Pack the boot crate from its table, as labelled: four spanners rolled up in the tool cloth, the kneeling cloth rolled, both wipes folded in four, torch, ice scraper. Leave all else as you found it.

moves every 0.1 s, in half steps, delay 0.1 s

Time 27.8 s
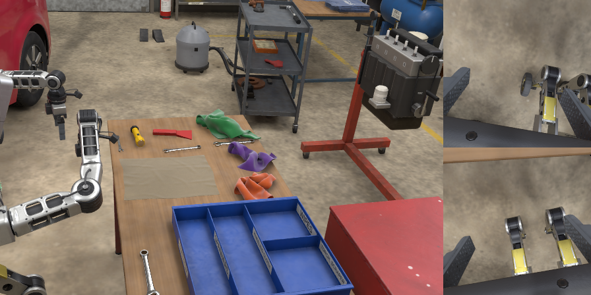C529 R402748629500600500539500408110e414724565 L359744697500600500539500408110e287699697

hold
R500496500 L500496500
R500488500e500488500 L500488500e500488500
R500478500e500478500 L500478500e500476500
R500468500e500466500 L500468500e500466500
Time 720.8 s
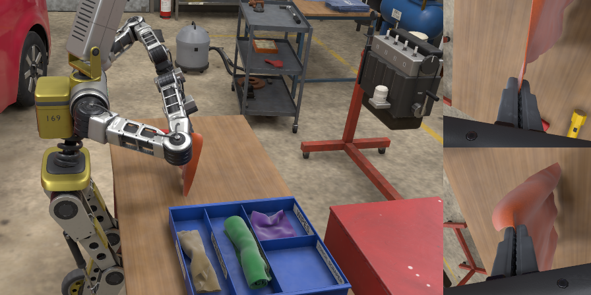C529 R487717660538592513412540475002e479692586 L474715717539591509411541480002e423660777

R524526508 L525524506500500497500
R532526506501502498500 L531526508
R534526508 L531528508
R531526508 L530528507501502498500
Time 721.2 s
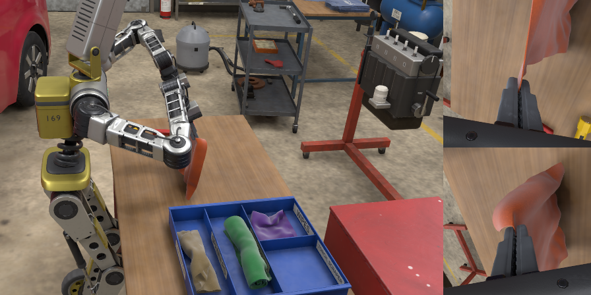C529 R492723661539591512412541476002e478695586 L479720718540591509411541480002e425664777

R530526507501502498500 L530526507
R532526506 L531526508501500498500
R536526504501500498500 L535526510501500496500
R537528507 L536526509e510506493
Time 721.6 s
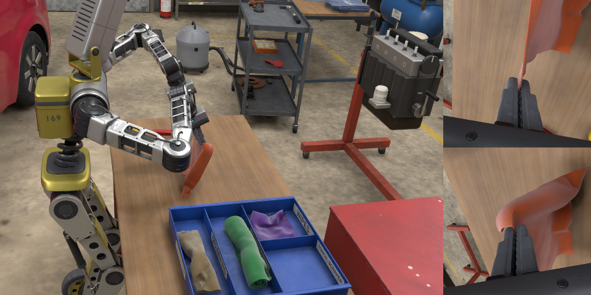C529 R499729662540591512412542477002e478698586 L486726719540591510411542480002e428667776

R537528507500500497500 L535526510e512506491
R536526509 L536526509501500498500
R536526509500500497500 L535528510
R538528508e500504503 L535526510500500497500
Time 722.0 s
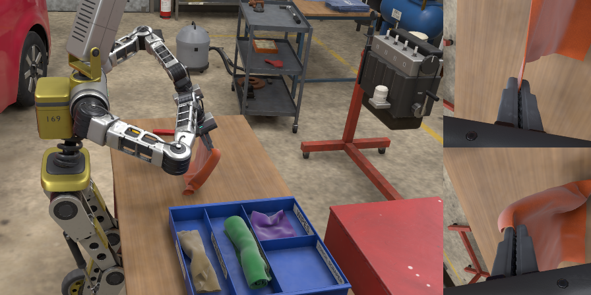C529 R506734664541590513413543477002e478701587 L493732721542590510412543481002e431669775

R538526508502500497500 L535526510501500496500
R538524508 L536526512
R536528509 L536526512
R534528508500500497500 L535526510501500498500
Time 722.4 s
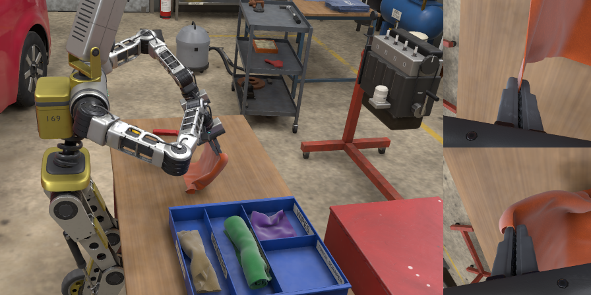C529 R514740666543589513413545477002e478702588 L501738723544589510413545481002e434673773

R532526506 L533526509501500496500
R532526506501500496500 L533524509
R534526508 L534524508
R534526508501502496500 L534524508502500497500
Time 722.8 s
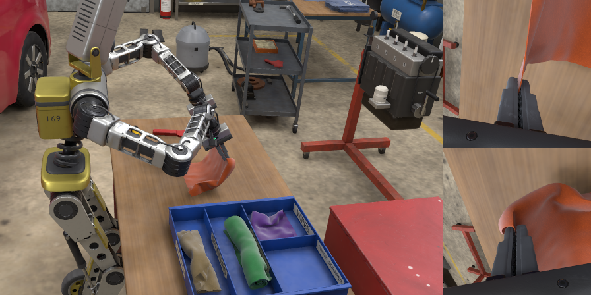C529 R522746667544589514414546477002e478705591 L508743725545589510413546481002e437677771

R534526508 L533524509
R531524508500500497500 L533524509501500496500
R531524508501500496500 L534524508
R531524508e502502514 L536524509501500496500
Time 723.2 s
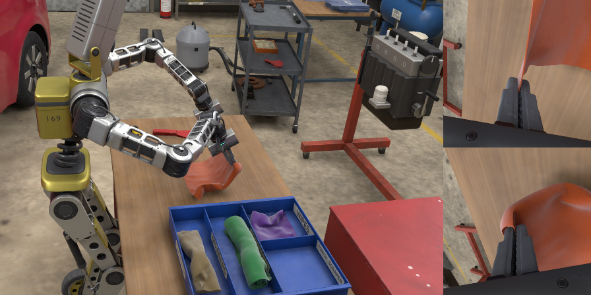C529 R529752669546588514415548478002e478707594 L515749726547588511414548481002e440680768

R528524506 L531524508
R518512503501500498500 L519514504
R506504502 L506504502
hold
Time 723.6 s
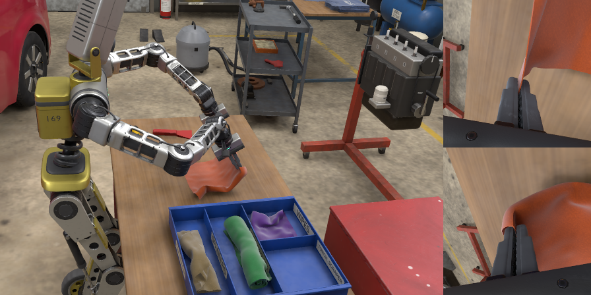C529 R534756670547587514416549478002e479708597 L522753727548587511415549481002e442684766

hold
L502500501
hold
hold
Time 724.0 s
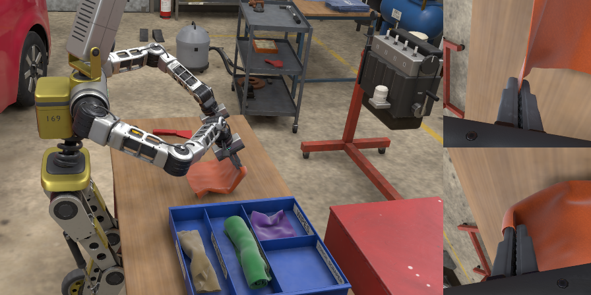C529 R534756670548587514416550478002e479708597 L522753727548587511415549481002e442684766

hold
hold
hold
hold
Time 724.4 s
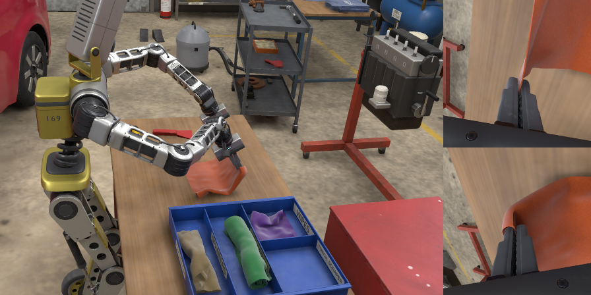C529 R534756670548587514416550478002e479708597 L522753727548587511415549481002e442684766

hold
hold
R510502503500500497500 L509502504501498498500
R519504504 L518504509501498496500
R525504506501500496500 L523504509501500496500e505500494
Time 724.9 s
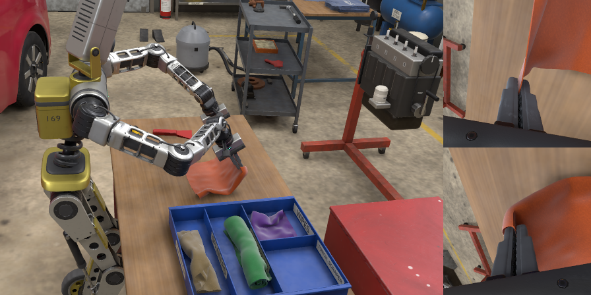C529 R536756671548586514417550478002e479708597 L523753728549587512416550481002e443684765

R525504506501500496500 L524502508501500496500e507496490
R524504505501500496500 L524502508502500494500e506500492
R524502505501500496500 L525502511e505506494
R525502506501500496500 L525504511501500496500
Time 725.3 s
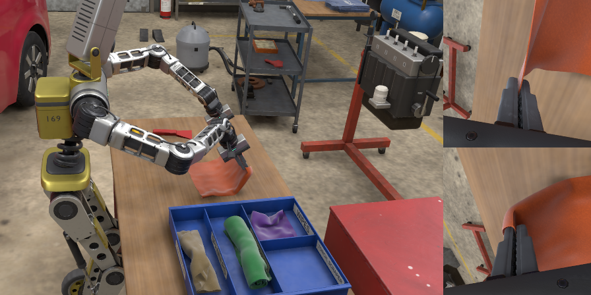C529 R541757672551585515418553478002e479708600 L528754729552585512417553481002e444684763

R522502507501500496500 L521502508501500496500
R515502503 L514502505
L505500504
hold
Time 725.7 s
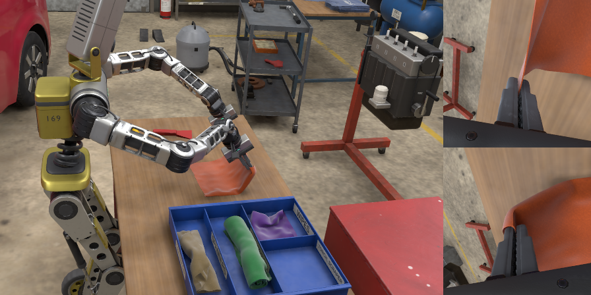C529 R545758673552584515419554478002e479708602 L532755731553584512418555481002e445686762

hold
hold
R488502493498500499500 L485500494
R475506489498498499500 L469500488500498500500
R471506486498498499500 L462502484
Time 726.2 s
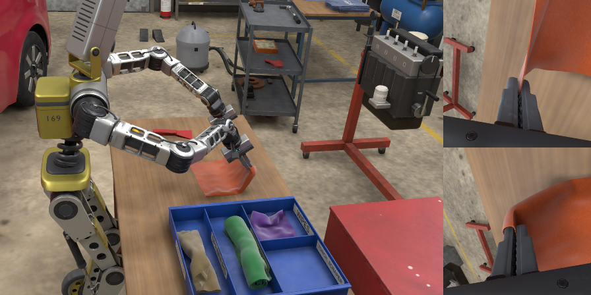C529 R544758673552584515419555478002e479709602 L531755730553584512418555481002e445685762

R469506488497498500500 L461504482500498500500
R469506488496498499500 L463504483
R469506488 L463504483500498500500
R471508486498498499500e495500476 L463506483
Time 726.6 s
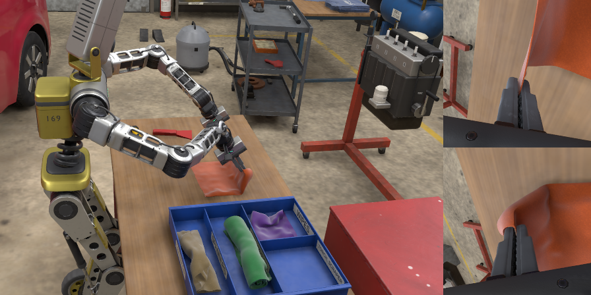C529 R537759670553584515420555475002e478710597 L523755727554584512419555480002e443685765

R472510487 L462512484
R472510487500498497500 L462514484500498500500
R471512486 L462512484500498497500e494502505
R473512485 L462510484e495500506
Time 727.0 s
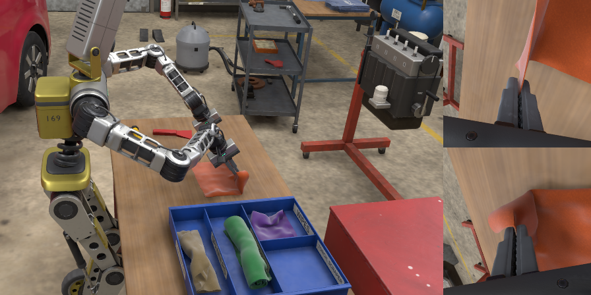C529 R531761668553583515421555474002e476711592 L515757723554583513419555479002e441686767

R472512487498498499500 L462510484e495502506
R475514489500498497500 L465518484498498499500
R477518491500498497500 L468522486500498497500
R479518492500500497500 L471522489
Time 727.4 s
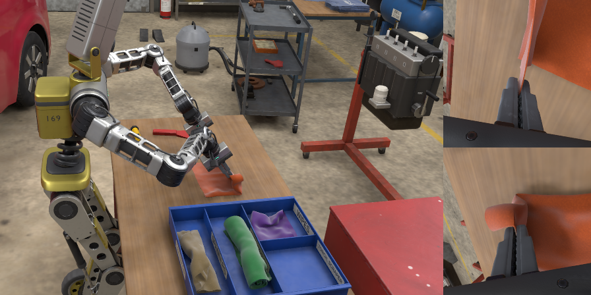C529 R525764665554582515422556473002e474713588 L507760720555583513420556478002e440686769

R479518492500500497500 L471522489500498497500
R479520492501498496500 L470522490501498496500
R479520492501498496500 L468522489501498496500
R482520491500498497500e485522489 L473524490
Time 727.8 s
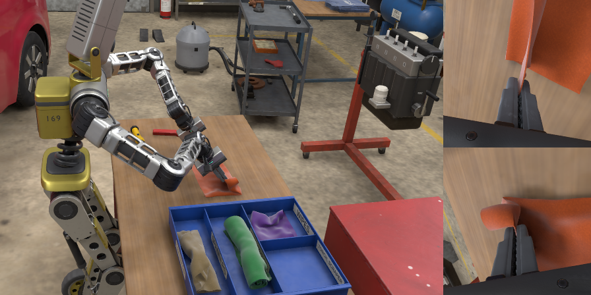C529 R520768663556581516424558472002e472715585 L500765718557581514422558477002e439690769

R483522493500498497500e483526493 L479526492500500497500
R486522492498500496500e483526493 L482528491500500497500
R488520493499500494500e484524495 L483526493501498496500
R486522495e483524493 L482526494501498496500
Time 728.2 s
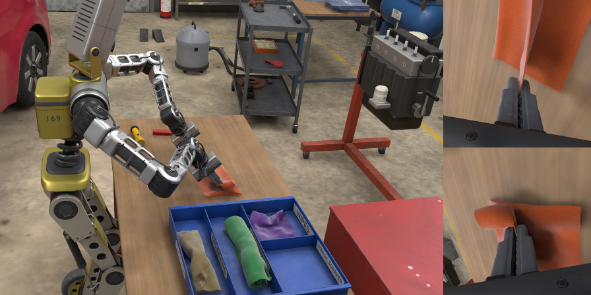C529 R516772662558580516425560471002e469720583 L495770716558580514423560477002e439695769

R488520493500498497500e483520493 L482526494
R494512495 L488516496500500497500
L496506499
hold
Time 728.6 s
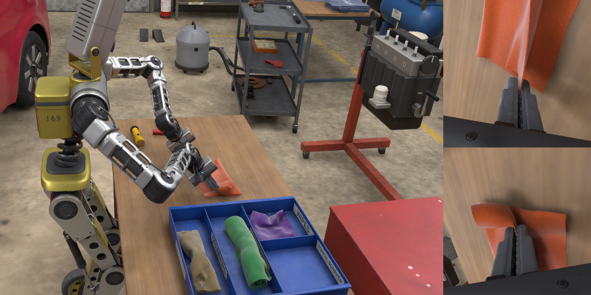C529 R514776661559579517427561471002e466724582 L492775715560579515425562476002e439699768

hold
R497506500 L499506502
R494512501e489518502 L495512504
R494514501501500498500e486524502 L495516504499500502500
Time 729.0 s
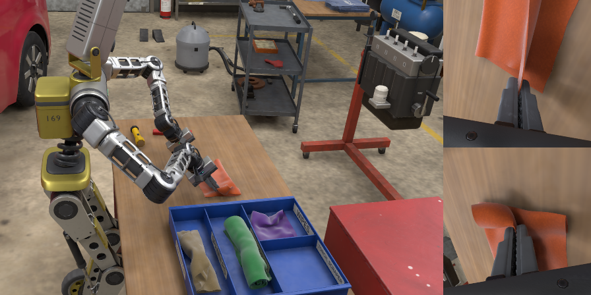C529 R514776661559579517427561471002e466724582 L492775715560578514425562476002e439699768

R494512501e486522502 L493514502
R493512502e488518503 L493514502
R493512502e488516506 L495514504
L498510503
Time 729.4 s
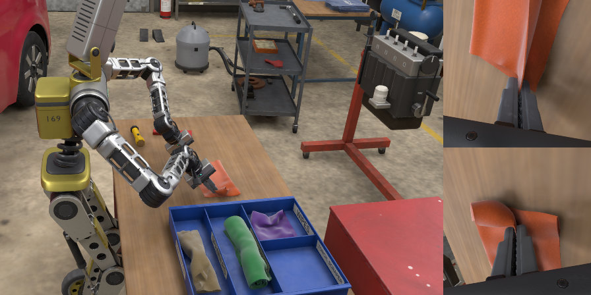C529 R513779661560578517427562471002e463729582 L490779715560579514425561476002e438701768

hold
hold
hold
R506496502500502500514 L503494502498500499514
